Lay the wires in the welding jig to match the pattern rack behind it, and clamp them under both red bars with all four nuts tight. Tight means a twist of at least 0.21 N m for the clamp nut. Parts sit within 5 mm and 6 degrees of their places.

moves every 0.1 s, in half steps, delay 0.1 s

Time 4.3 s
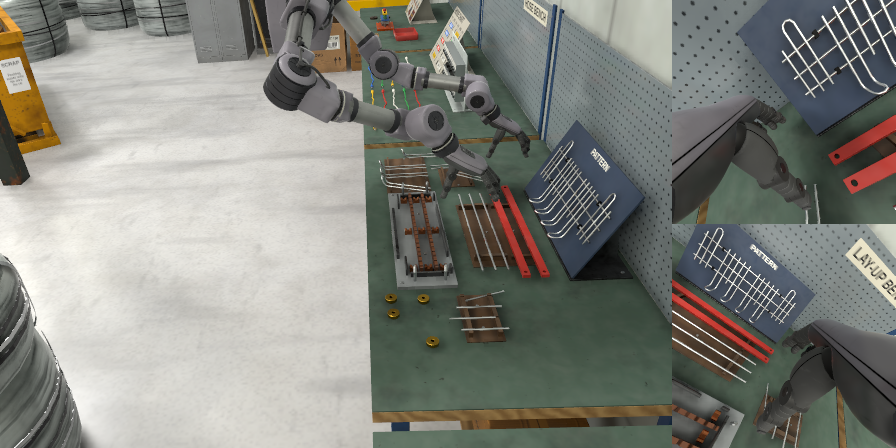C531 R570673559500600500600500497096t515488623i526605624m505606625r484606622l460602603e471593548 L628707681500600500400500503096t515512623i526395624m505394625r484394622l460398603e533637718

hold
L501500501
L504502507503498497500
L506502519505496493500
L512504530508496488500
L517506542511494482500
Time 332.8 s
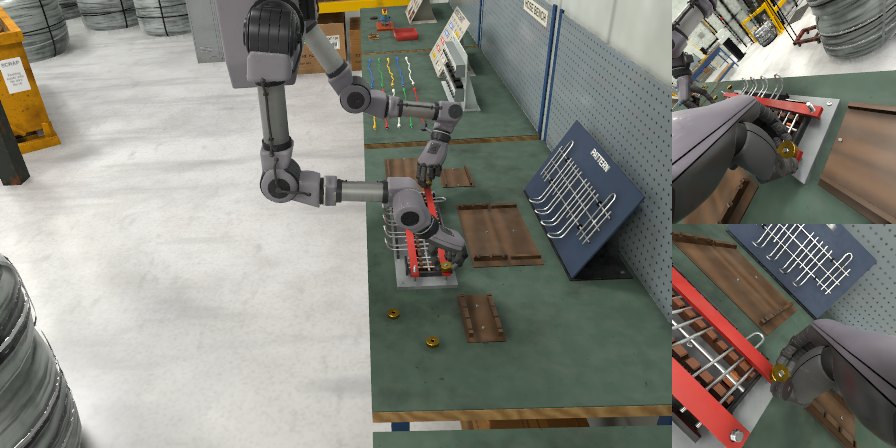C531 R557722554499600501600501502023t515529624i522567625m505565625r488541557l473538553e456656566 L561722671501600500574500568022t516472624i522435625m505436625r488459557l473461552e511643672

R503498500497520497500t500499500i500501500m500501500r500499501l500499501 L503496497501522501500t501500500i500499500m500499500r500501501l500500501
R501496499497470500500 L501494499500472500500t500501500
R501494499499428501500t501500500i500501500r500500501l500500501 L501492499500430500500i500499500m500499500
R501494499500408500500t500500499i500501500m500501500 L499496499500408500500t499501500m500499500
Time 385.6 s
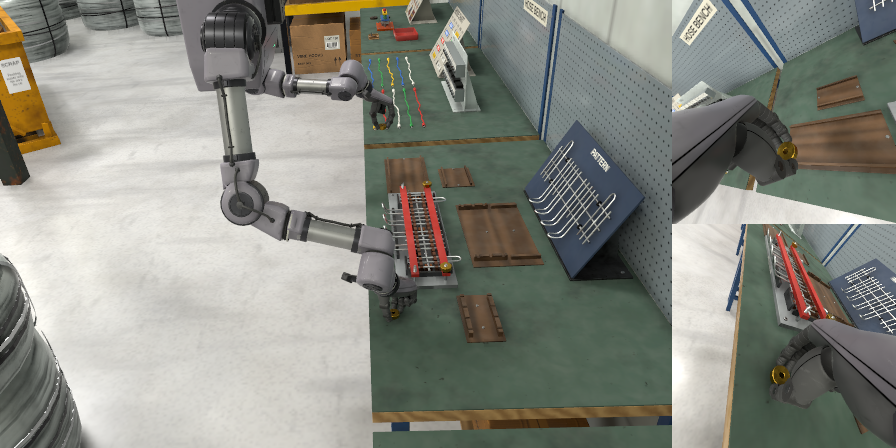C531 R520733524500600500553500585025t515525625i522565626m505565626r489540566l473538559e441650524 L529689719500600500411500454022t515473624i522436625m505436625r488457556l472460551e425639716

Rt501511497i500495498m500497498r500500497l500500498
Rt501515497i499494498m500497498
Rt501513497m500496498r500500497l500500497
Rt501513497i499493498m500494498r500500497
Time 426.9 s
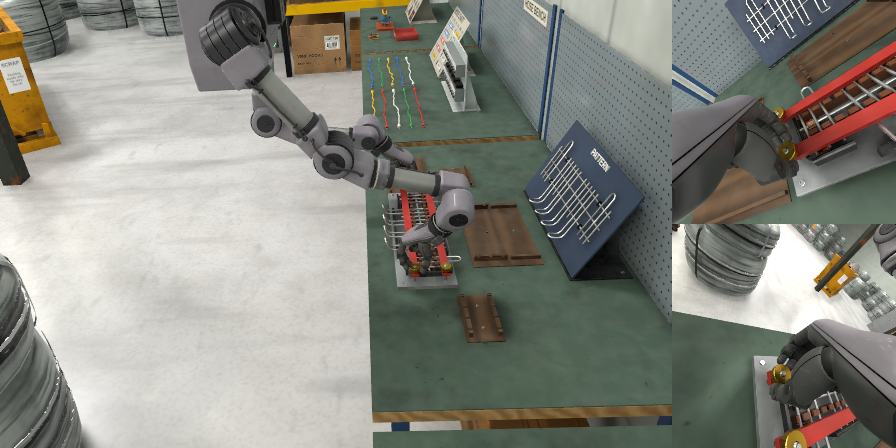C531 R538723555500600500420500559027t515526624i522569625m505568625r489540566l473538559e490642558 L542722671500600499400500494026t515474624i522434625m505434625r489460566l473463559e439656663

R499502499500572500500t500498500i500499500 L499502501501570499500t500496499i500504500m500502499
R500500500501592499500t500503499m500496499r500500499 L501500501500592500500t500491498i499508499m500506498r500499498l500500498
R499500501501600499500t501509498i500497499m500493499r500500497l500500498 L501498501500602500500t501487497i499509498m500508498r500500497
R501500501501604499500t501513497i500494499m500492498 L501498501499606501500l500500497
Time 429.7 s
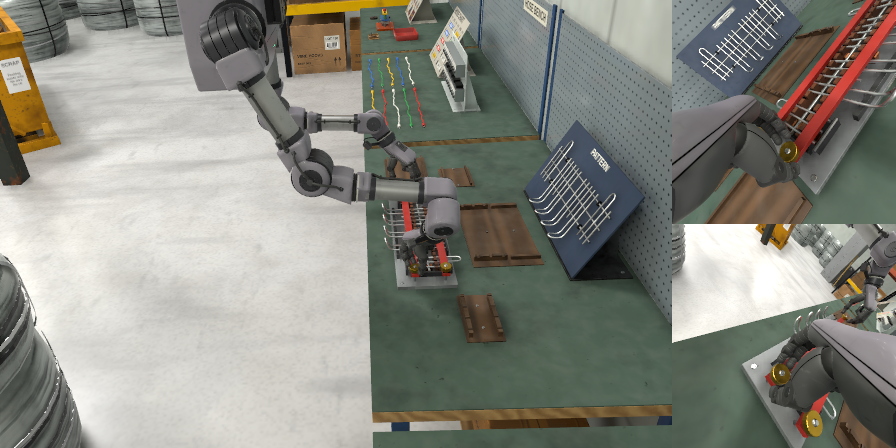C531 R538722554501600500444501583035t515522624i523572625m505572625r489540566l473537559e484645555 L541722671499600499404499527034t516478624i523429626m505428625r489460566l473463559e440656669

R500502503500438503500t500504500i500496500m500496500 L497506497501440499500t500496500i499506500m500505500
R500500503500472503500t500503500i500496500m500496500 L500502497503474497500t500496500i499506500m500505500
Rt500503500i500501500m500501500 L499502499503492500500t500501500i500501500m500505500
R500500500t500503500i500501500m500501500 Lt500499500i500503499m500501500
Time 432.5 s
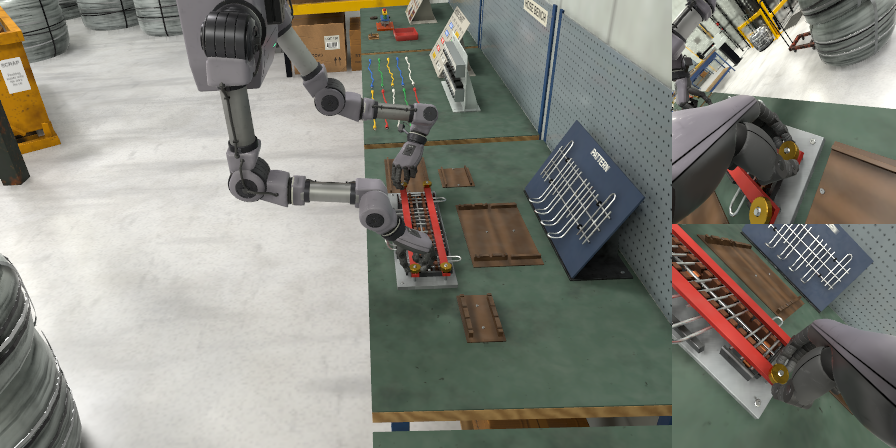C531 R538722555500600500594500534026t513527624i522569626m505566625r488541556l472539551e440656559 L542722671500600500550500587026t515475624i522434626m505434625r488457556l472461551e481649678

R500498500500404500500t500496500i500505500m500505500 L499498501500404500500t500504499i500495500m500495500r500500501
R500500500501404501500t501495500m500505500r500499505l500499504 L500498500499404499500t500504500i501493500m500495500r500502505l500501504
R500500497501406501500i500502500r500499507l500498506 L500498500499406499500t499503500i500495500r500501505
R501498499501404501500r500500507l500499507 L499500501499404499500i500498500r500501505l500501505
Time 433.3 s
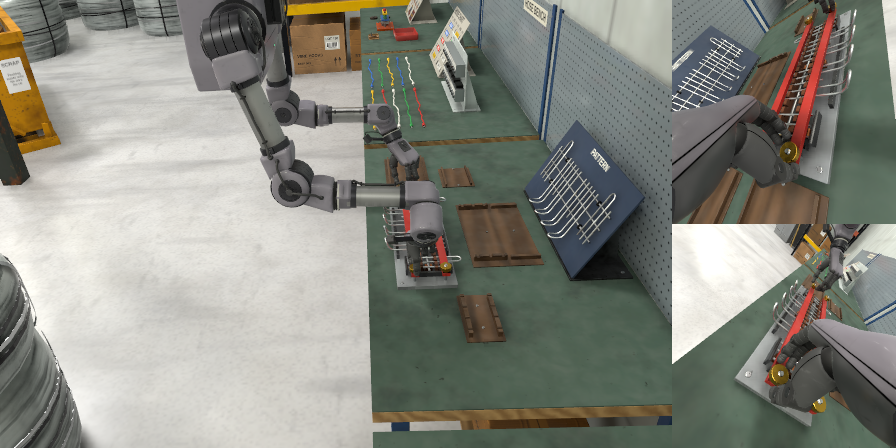C531 R538722554501600500484500599036t514522624i523572626m505572625r489540565l473538559e473650549 L541721671499600500424499565037t515479624i523427625m505428625r489460565l473463559e445656679

R500502503500404503500t501502501i500496500m500497501r500500501 L499504499501404499500t500496500i500504500m500503500
R501504501499404501500t501504501i499494500m500496501 L501506499501406499500t500495500i500505500m500504500
R500502503499422501500m500495500 L499506499501424499500t500495500i500505500m500504500
R500502503499456501500t500505500i500499500m500494500 L501504499503458497500t500496500i500505500m500504500
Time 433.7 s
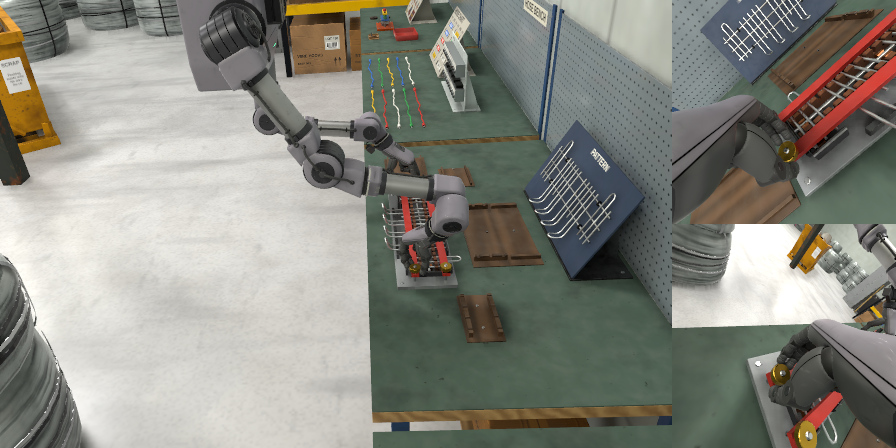C531 R538723555501600501425500566030t515524625i522569626m505569626r489540566l473538559e489642558 L541722671499600499400499503030t515476624i522431625m505431625r489460566l473462559e439656663

R500502500499496501500t500506500m500494500 L501502499503498497500t500496500i499505500m500504500
R500500500499528501500t500506500m500499500 L500502500503528500500t500501500i500503500m500504500
R499500499499556501500t500502499i500497499m500498499 L499502501501556501500t500498499m500500499
R499502499500582500500t501507498i499493499m500494498r500500499l500500499 L499502501500582500500t501492498i500504498m500501499r500500499l500500499
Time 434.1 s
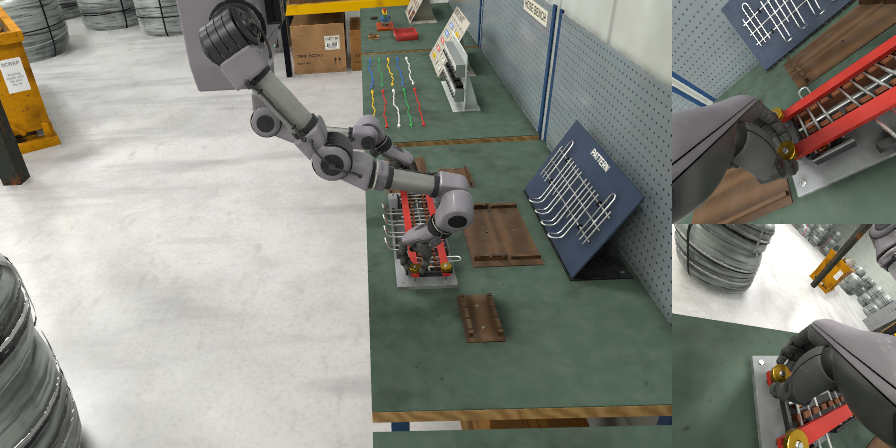C531 R538723555500600500428500569025t515528625i522569626m505567626r489540566l473538559e487643556 L541723671500600500400500507026t515475625i522434626m505434625r489460566l473462559e440656667

R497502497500598500500t502512496i499491498m500491496r500500497l500500497 L499500501500598500500t501486497i499507498m500503499r500500497l500500497
R499500499501602499500t502514496i499491498m500491496 L500498500499602501500t501486497i499508498m500505499
R501500499501604499500i499493498m500491496r500500497 L503498500499604501500t499488497i499509498m500506498r500500497
R501498499501604499500r500500497l500500498 L504498502497604500500m500507498r500500497l500500498
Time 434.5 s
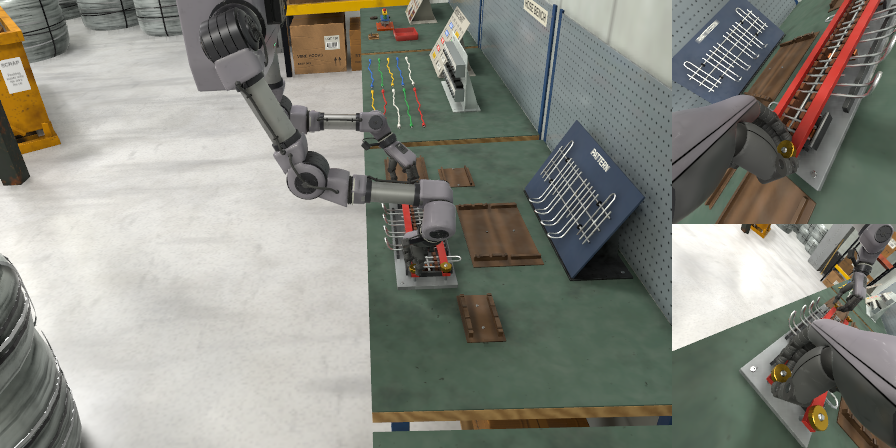C531 R537723555499600499490501600023t513529624i522566625m505566625r489540563l473538557e467652548 L541723671500600501429499570022t517471624i522434625m505434625r489460563l473462556e450655682

R503498497501590499500t505513496l500500498 L503498500497590500500m500506498l500500498
R499500499501564499500m500493498r500500497l500500498 L504498502497564500500t496488497r500500497l500500498
R500500497500544497500r500501497l500501498 L506498500499544501500i500506498r500499497l500499498
R503498497500536497500 L506498500500536500500
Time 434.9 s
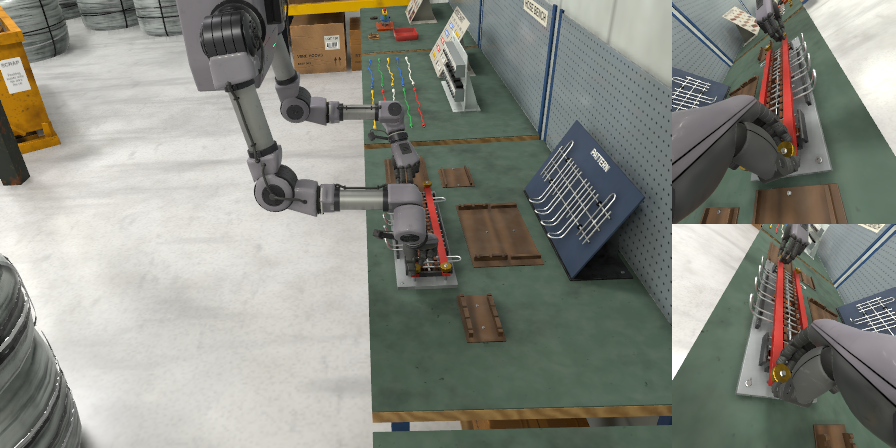C531 R537723555499600500545500590023t513529624i522566625m505566625r489540560l473538554e453655548 L541723671500600500477500597021t519471624i522436625m505434625r489460560l473462554e463653685

R501500499500490500500t505513497i499492498r500501497l500501498 L501500499500490500500
R499500501 L500500497t496488496r500499498l500499498
hold
Rr500501499l500501499 Lt501487496
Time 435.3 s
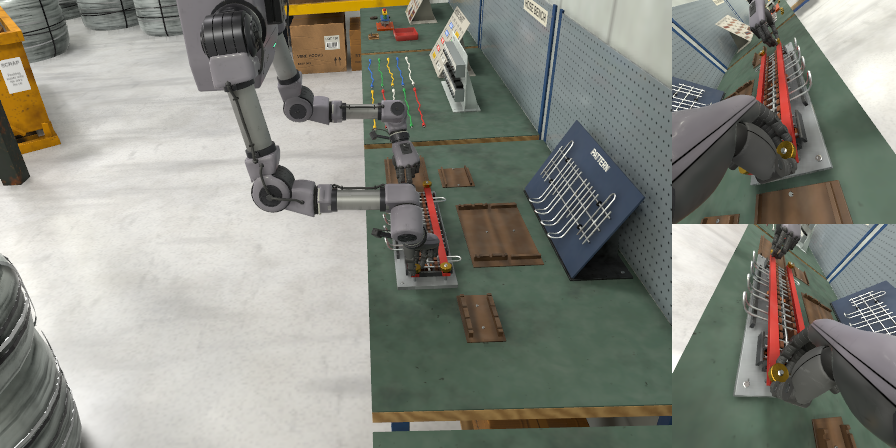C531 R538723555500600500544500590022t516528624i522567625m505564625r488542557l473539552e454655548 L541723671500600500476500597022t513473624i522436625m505435625r488458557l473461552e462653685

hold
Rt501509498i499494499m500496499 Lt501491498i500504499m500503499r500499500l500499500
R496500501500498503500t500502500i500499500m500499500r500499500l500499500 L501498499500498500500t500498500i500501500m500501500r500499500l500499500
R496498501500494503500t500499500i500501500m500501500l500499501 L501496499500494500500t499500500i500499500m500499500r500500501l500500501
R497498500500492500500 L501496499500492500500t500501500r500501500l500501500
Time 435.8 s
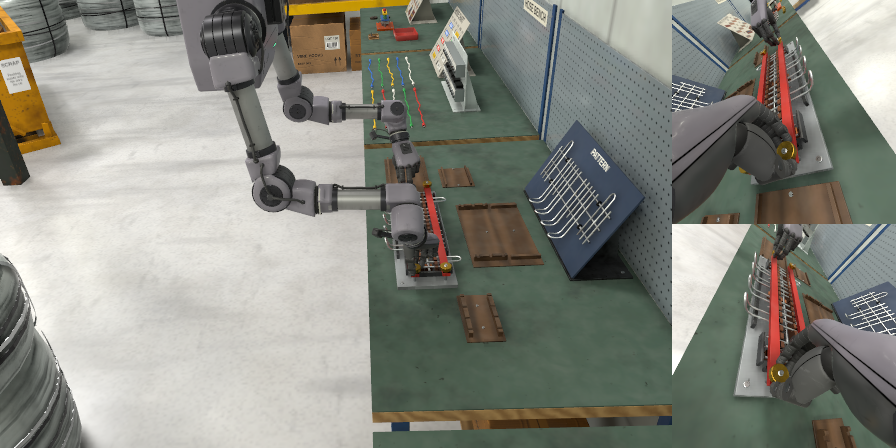C531 R538723555499600500542500591025t515527625i522568626m505565626r488542556l473539552e455655548 L541723671500600500474500597025t514474624i522435625m505434625r488457556l472460552e461654685

R497496500500484500500t501499500i500501500m500501500 L500496500500484500500i500499500m500499500
R499494501500458500500i500501500 L500494500501458499500t500500499i500499500m500498500
R499494501500434500500t500496500i500504500m500503499 L501494501501434499500t500503500i500496500m500496500
R499496501500426500500t500493500i501507500m500509499r500499504l500499502 L500496500500426500500t501508500i501491500m500492500r500501504l500501503
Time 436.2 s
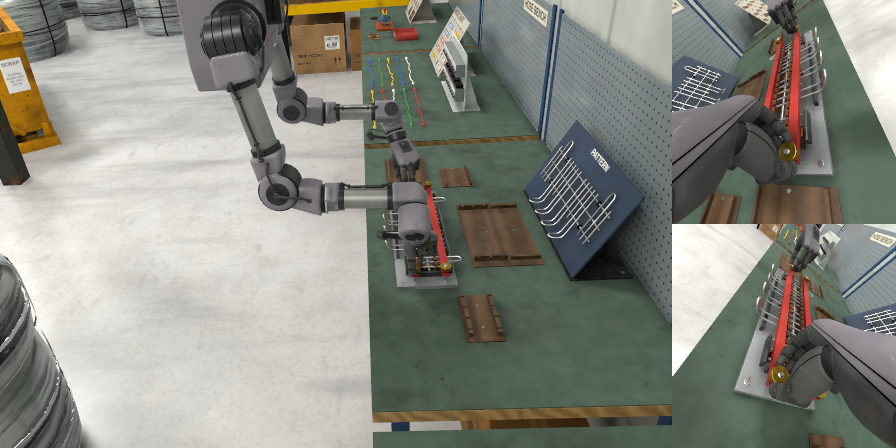C531 R537722555500600500514500599028t516526625i523570626m505568626r488541556l473539553e462653548 L541722671500600500448500585028t513476624i522433625m505432625r488458556l473461551e453655684

R499498501499424501500t499492500m500510499r500499505l500499504 L500496500500422500500t501507500r500501505l500501505
R499498501499420501500t499495500m500506500r500499508l500499505 L500498500500420500500t501504500r500502506
R501498501499420501500t499500500i500498500m500499501l500500504 L500500500501420499500t501498500i500501500m500501500r500501506l500501505
R501500501499422501500t500502500r500500504l500500503 L500500500501422499500
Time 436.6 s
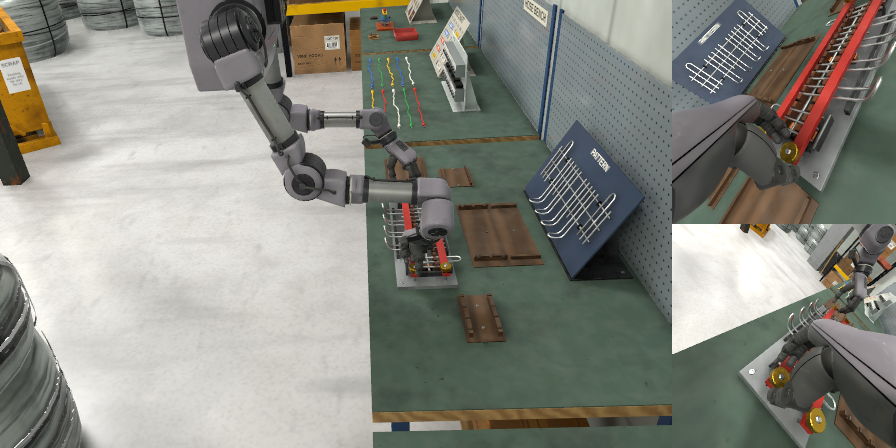C531 R537721555500600500458501591042t515519625i523575626m505576625r489540564l473538557e477648552 L541721671500600500410500543041t514481624i523425625m505426625r489460563l473462557e443656675

R501500501499432501500m500497500r500500502 L499500499501432499500
R501498501500460503500 L499502499501460499500r500500501l500500501
Rr500500501 Lr500500501
hold
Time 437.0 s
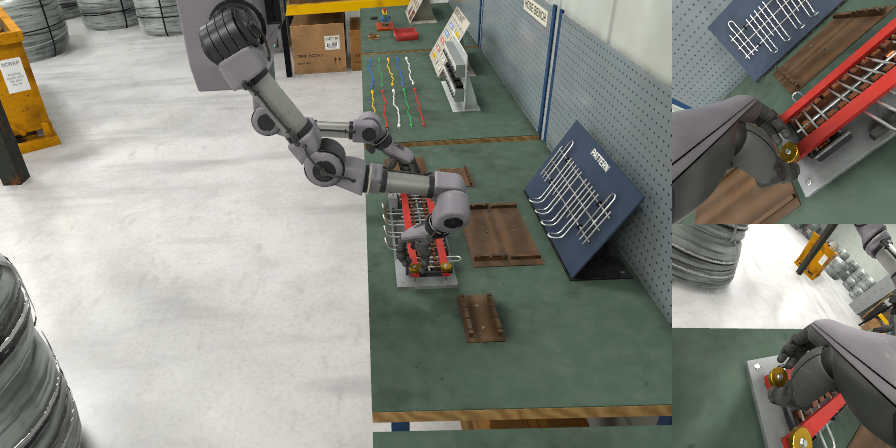C531 R537721555499600500432500573037t515521625i523573626m505573625r489540566l473538559e486644556 L542721671500600500401500513037t515479624i523427625m505427625r489460566l473463559e439656667

hold
R500500500499500499500
hold
R499502501 L499500501
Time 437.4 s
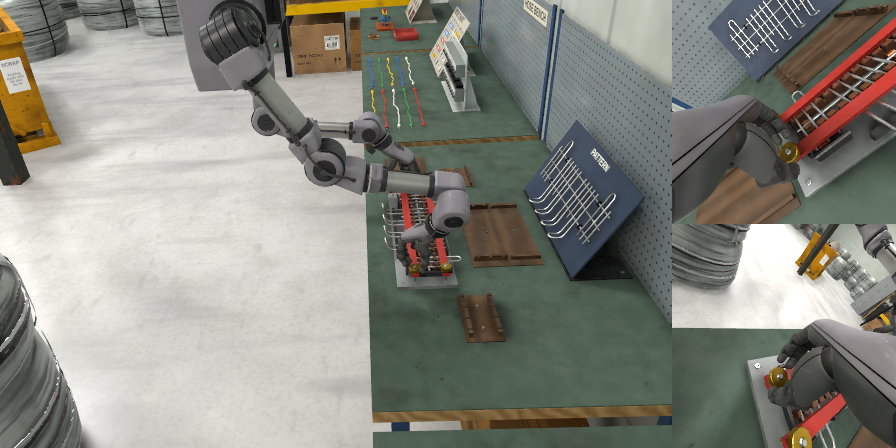C531 R537721555500600499432501573037t515521625i523573626m505573625r489540566l473538559e485644556 L541721671500600500401500513037t515479624i523427625m505427625r489460566l473463559e439656666

L499500501
hold
hold
R501504499503500500500t500501500i500499500m500499500 L500506500
R504508499t500502500i500497500m500498500 L499510501t500496500i500502500m500502500
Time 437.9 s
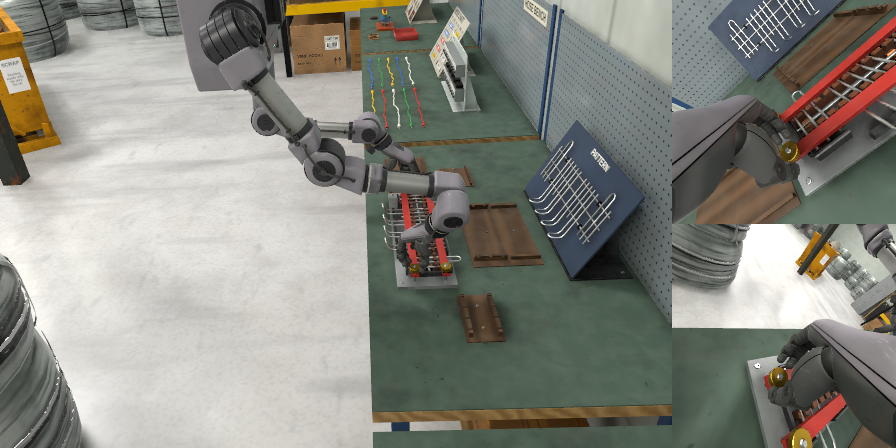C531 R537722555500600500432500573037t515521625i523573626m505573625r489540566l473538559e486644556 L541722671500600500401500513037t515479624i523427625m505427625r489460566l473463559e439656667

Rt500505500i499494500m500495500 Lt501482496i499509498m500508498r500500498l500499499
Rt500505500i499493500m500495500 L500502500t500498500i500502500m500502500r500499500l500500501
Rt500505500i499493500m500495500 Lt500499501i500503501m500504501r500500501l500500501
Rt500505500i499493500m500495500 Lt500500501i500500501m500500501r500500501l500500501
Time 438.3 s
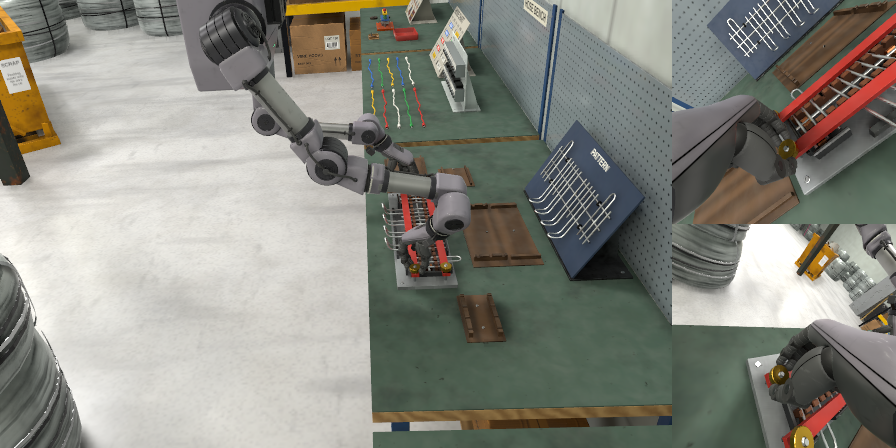C531 R538722555500600500432500573027t515525625i522566626m505567625r489540566l473538559e487643556 L541723671500600500401500513028t515474624i522430625m505431625r489460566l473463560e439656667

Rt500500499i500498499m500495500 Lt502480494i499510497m500509497r500500498l500500498
Rt500499500m500495500 Lt504463484i498519493m500518492r500500497
Rt501511498i499491498m500497499 Lt505459479i498523492m500521490r500500497l500500497
Rt502528491i499484495m500490495r500500497l500500498 Lt505464483i498521493m500518492r500500497
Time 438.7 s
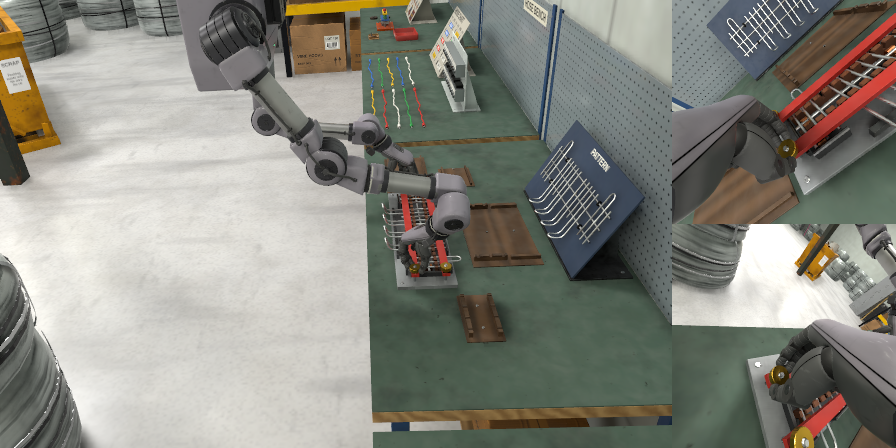C531 R537723555500600500432500573024t515525625i522565626m505564626r489540566l473538559e486644556 L541723672500600500401500513021t514469623i522433625m505435624r489460564l473462558e439656667

R501500499t504536486i498480494m500486493 Lt505470488i499517495m500515494r500500497l500500498
Ri498480493r500500497l500500497 Lr500500497l500500498
Rr500500497 Lt505471488r500500497l500500498
Rt504533487l500500498 Li499516495m500513494l500500498
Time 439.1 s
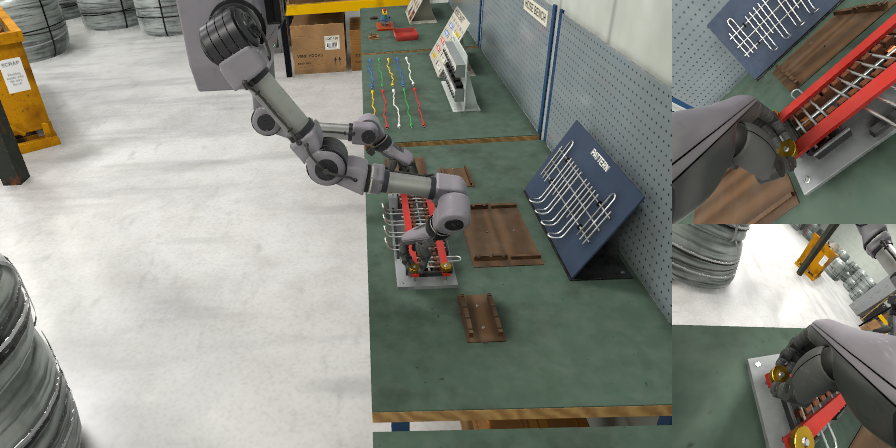C531 R538723555500600500432500573021t515528624i522564626m505563625r489540562l473538556e487643556 L541723672500600500401500513021t514470624i522433625m505435624r489460560l473462555e439656667

Rr500500497l500500498 Lr500499497l500499498
Lt505469487i499517495m500515494l500499498
Rr500501497l500501498 Lt505471488i499516495m500514494r500499498l500499498
Lt505469487i499517495r500499499l500499498
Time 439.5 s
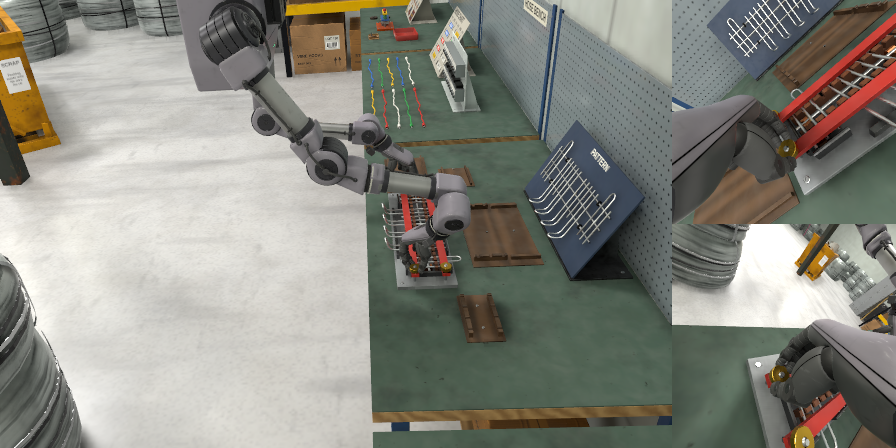C531 R537723555500600500432500573021t515528624i522564626m505563625r489540559l473538554e487643556 L541723672500600500401500513021t514470624i522433625m505435624r488459557l473461553e439656667

Rr500501498l500501498 Lt505465484i498519494m500517493r500499499
R501500501 Lt506462481i498522492m500519491r500499499l500499499
Rr500501498l500501498 Lt507460480i498523492r500499499l500499499
hold
Rt505537483i498478491m500484492r500501499l500501499 Lm500519491
Rt506541480i498475490m500482491
R501500501500506500500t506544477i498473489m500480490r500501500 L500500500500506500500
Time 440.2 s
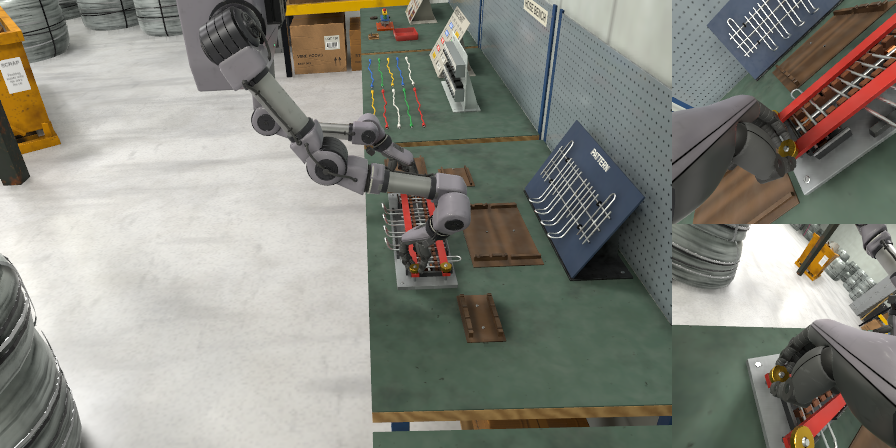C531 R538723555500600500432500573021t515528624i522564626m505563625r488542556l472540551e487643556 L541723672500600500401500513021t514470624i522433625m505435624r488457555l472460551e439656667

R501500501500518500500 L500500500500518500500
R501500501500528500500 L501500499500528500500
R501500501501530499500 L501500499500530500500
R503500503501532499500 L501500499500532500500
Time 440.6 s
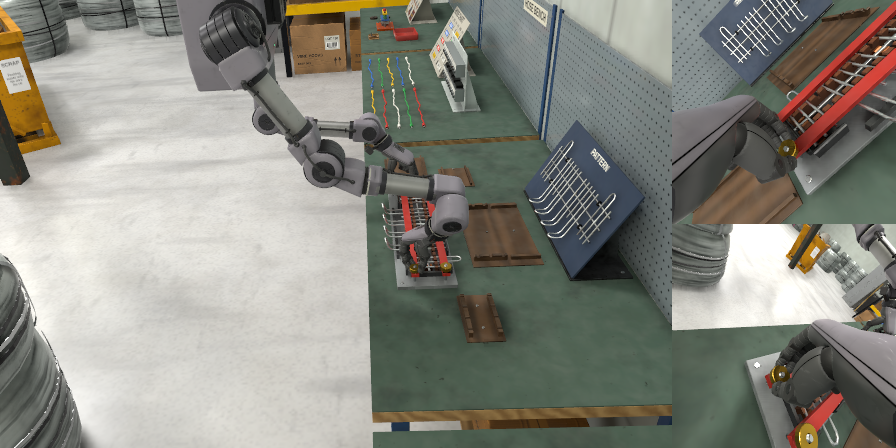C531 R537723555499600500443500582020t512528624i522563626m505563625r488543556l472540551e483646554 L541723672501600501404500527020t516470624i522433625m505436624r488457555l472460551e441656671

R503500503501532499500t511544477i498475489 L501500499500532500500
R506500503500528500500 L501500499499526501500
R506500503499520499500t515545477m500479489 L501500499499518501500t502460479
R506500503500514497500 L500500497499514501500
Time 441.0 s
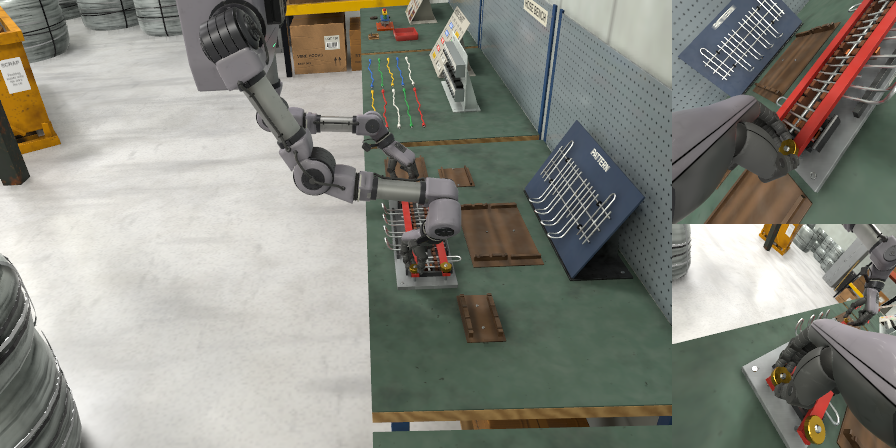C531 R537723555499600500460499592020t508528624i522562626m505563625r488543556l472540551e478648552 L541723672500600501411500545020t520469624i522433625m505436624r488457555l472460551e443656676

R504500502501512499500 L500500497500512500500
R501500499500512500500t514546476m500482491 L500500497500510500500t499461479i498523491m500517492
R499500499500512500500 L500500497500510500500
R499500499500512500500 L500500497500512500500
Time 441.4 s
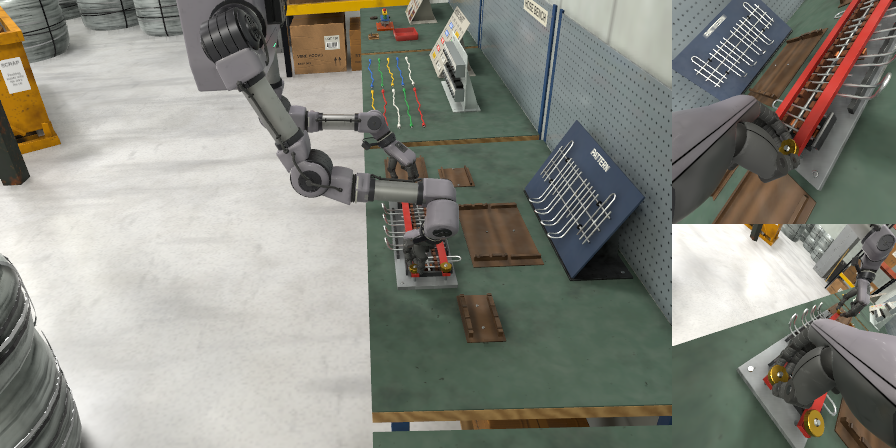C531 R538723556500600500468500595019t512528624i522563626m505560624r488543556l472540551e476649551 L541723672500600501414500552019t520469624i522433625m505436624r488457555l472460551e444656677

R497500497500512500500 L500500497500512500500
R496500498500512500500 L500500497500512500500
R496500498500512500500 L500500497499512501500t498461480
R496500498500510500500 L500500497499512501500
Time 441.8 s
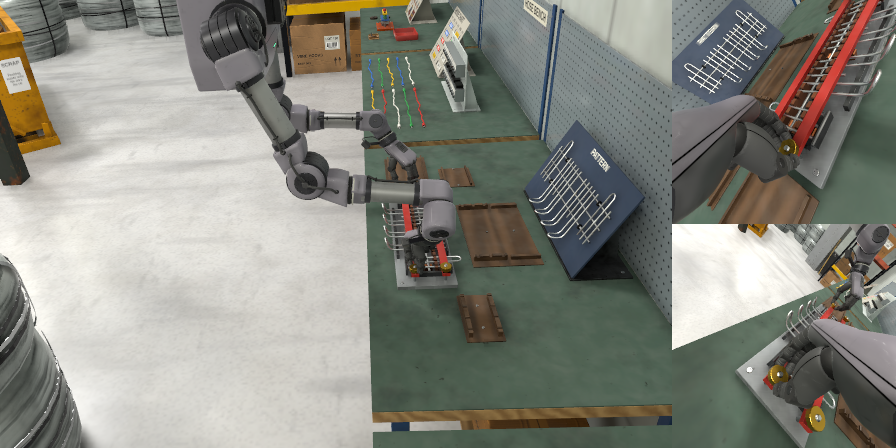C531 R538723556500600500475500597019t511528624i522563626m505560624r488543556l472540551e474650550 L541723672500600501419500558019t519469624i522433625m505436624r488457555l472460551e445656679

R497500500500512500500t515545476i498473488m500484491 L500500497500512500500
R499500499500512500500 L500500497500510500500
R499500499500498500500 L499500499500500500500t498461480i498522492
Rt517545476m500484492 L499500499500496500500
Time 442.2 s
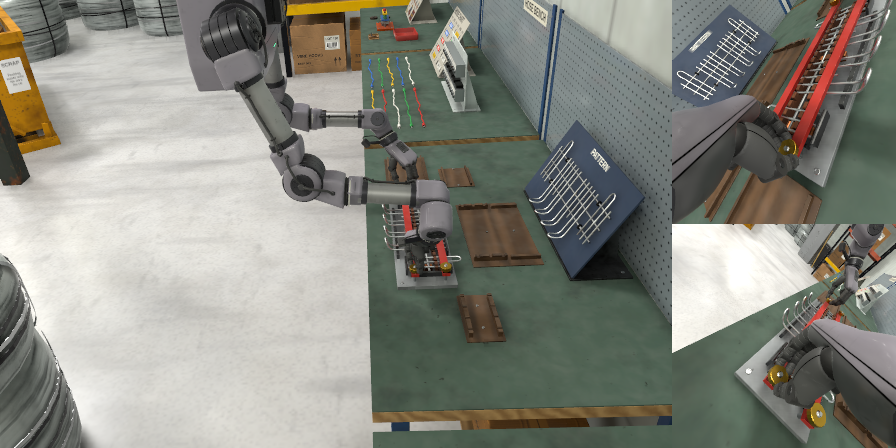C531 R538723556500600500481500598019t510528624i522564626m505560624r488543556l472540551e473650550 L541723672500600501423500563020t518469624i522433625m505436624r488457555l472460551e446656680

hold
hold
hold
L500500497499510501500t498461480
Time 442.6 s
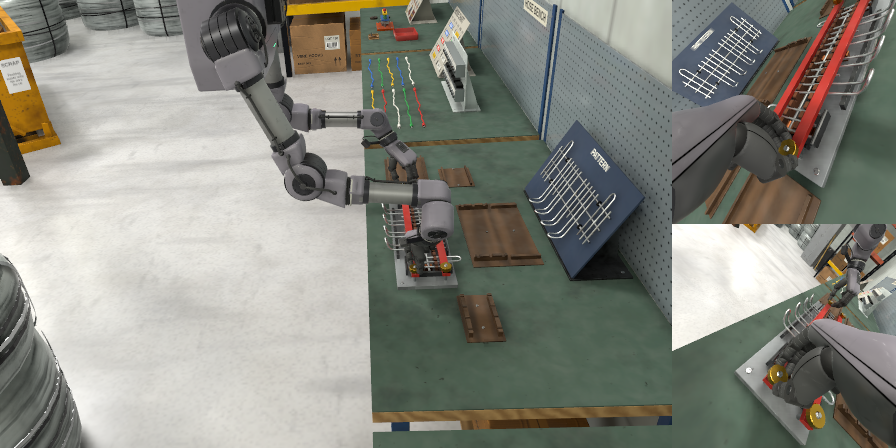C531 R538723556500600500477500597019t512528624i522564626m505560624r488543556l472540551e474650550 L541723672500600501421500561020t517469624i522433625m505436624r488457555l472460551e446656679

L500500497499518501500
L500500497499520501500
L499500496500520500500
Rt517545475m500485492 L500500497500520500500
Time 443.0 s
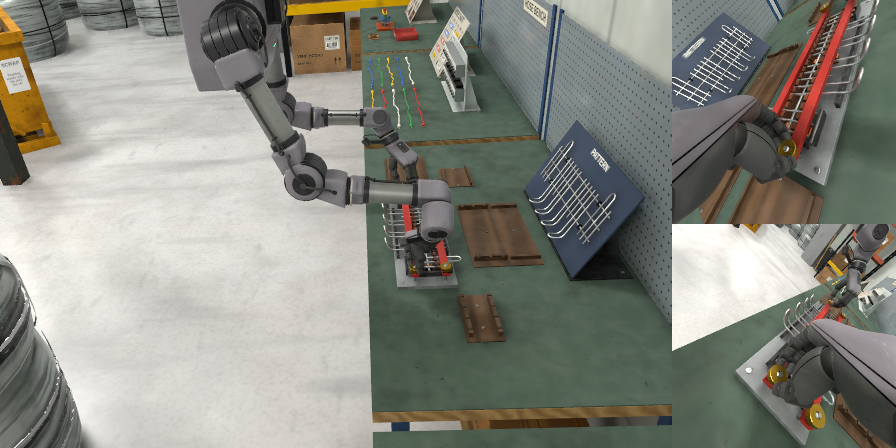C531 R538723556500600500477500597019t512528624i522564626m505560624r488543556l472540551e474650550 L541723672500600500429500570020t515470624i522433625m505436624r488457555l472460551e448655682

R499500499500500500500 L499500499500498500500
hold
hold
Ri498469486m500499500
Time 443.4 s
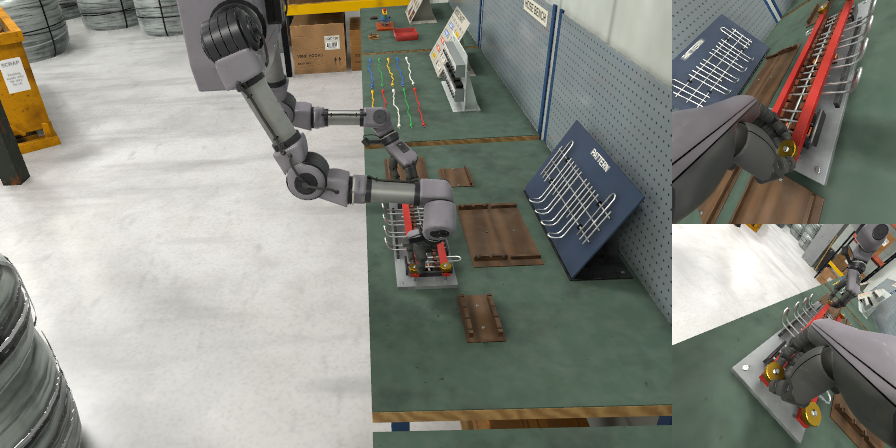C531 R540722556502600501476500597012t518530624i522566626m505547617r488543556l472540551e475649550 L541723672500600500428500569020t513470623i522433625m505435624r488457555l472460551e447655681

Rt509542477i498470487m500499500
R497500500500500500500 L497502500500500500500
hold
hold
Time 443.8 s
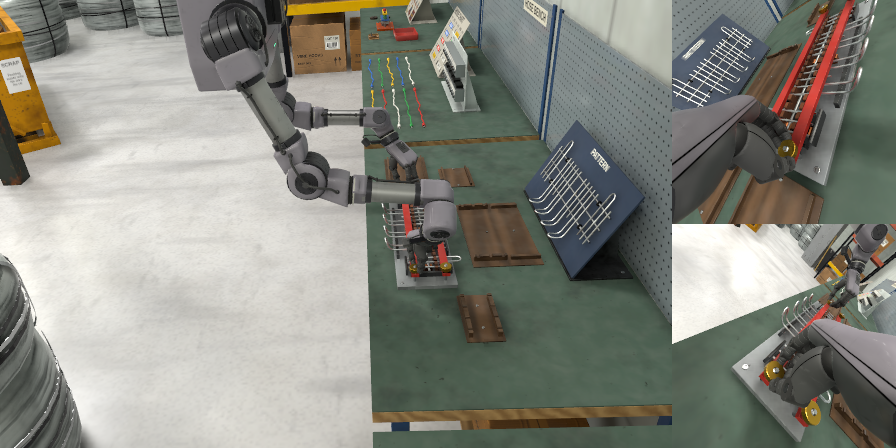C531 R540722556502600501476499597011t519531623i522566626m505546617r488543556l472540551e475649550 L541723672500600500427500568020t513469623i522433625m505435624r488457555l472460551e447655681

Rt508541479
R497500500500500500500 L497500500500500500500
Lt504461480m500519491
R497500500
hold
Rt507539479i497468486
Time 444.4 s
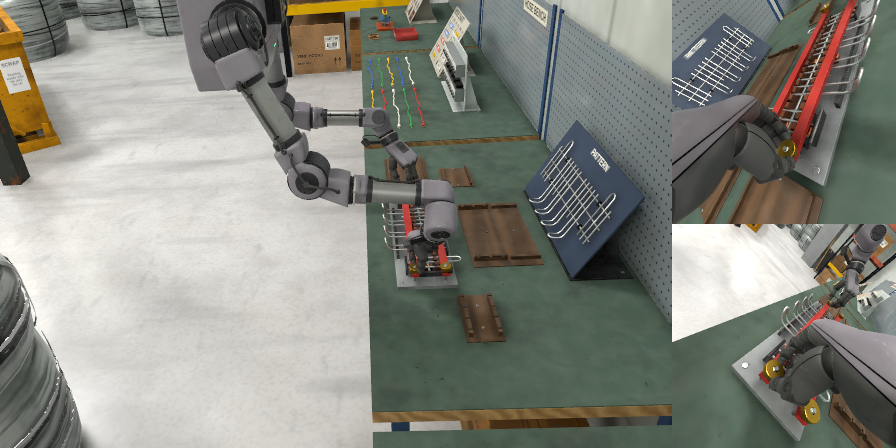C531 R540723555502600501476499597010t519532623i522567626m505546617r488543556l472540551e476649550 L541723672501600500427500568020t513469623i522433625m505435625r488457555l472460551e447655681

R497500500500500500500 L499500501500500500500
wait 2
Rt506538480
Rt503525491i498480494 Lt503475490i499514495m500512495
Rt501504499i500496499 Lt500496499i500502499m500502499
Rt501500500i500501500m500501500 Lt500501500i500499500m500499500
Rt501499500
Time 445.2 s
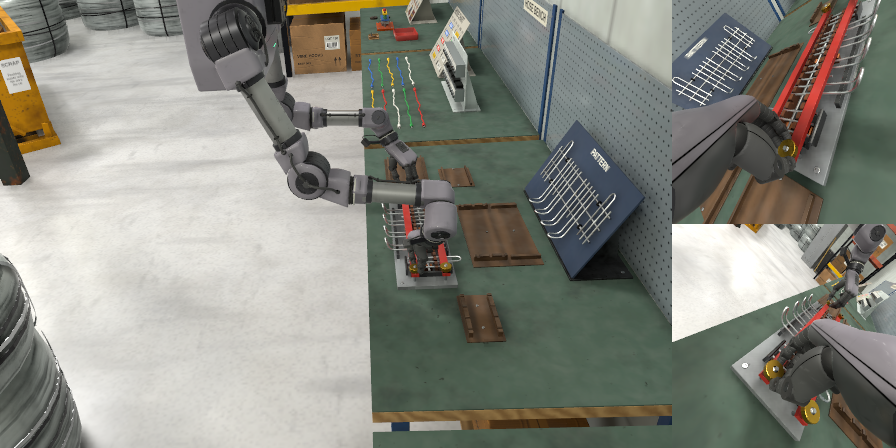C531 R540722555502600502476499597012t518530624i522568627m505546617r488543556l472540551e475649550 L541723672501600500426501567023t513471624i522431625m505433625r488457555l472460551e447655681

Ri500500499m500502500 Lt499501500
Rt501500499i500500499 Li500499500m500500499
Rt501497499i500504500m500504501 Lt499504500i500497500m500497500
Rt499493500i501506500m500514505r500498504l500499503 Lt501510500i501492500m500492500r500502504l500501504
R500500500t497490500i501507499m500520506r500499505l500499504 L499500499t502511500i501491499m500489500r500503506l501502505
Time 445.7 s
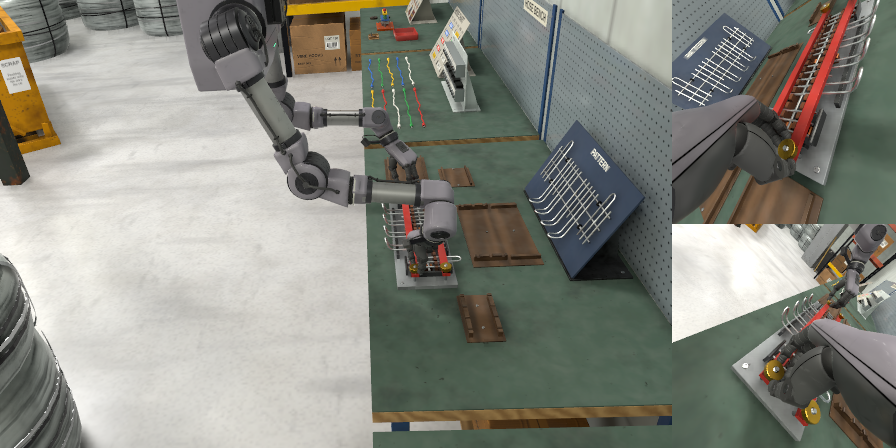C531 R540722555502600501476499597021t519526623i523572626m505551618r488543557l472540551e475649550 L541723672501600500426500568032t512475624i523427625m505429625r488458556l472460551e447655682

Rt497491501i501506499m500524507r500499505l500499505 Lt502507500i500495500m500493500r500503507l501502506
Rt498495501i500502500m500517504r500499505l500499505 Li500499500m500499500r500501506l500501505
Ri500499500m500508502r500499505l500499504 Lt501500501i500502501r500500505
Rt499500500r500499504l500499503 Li500503500l500500502
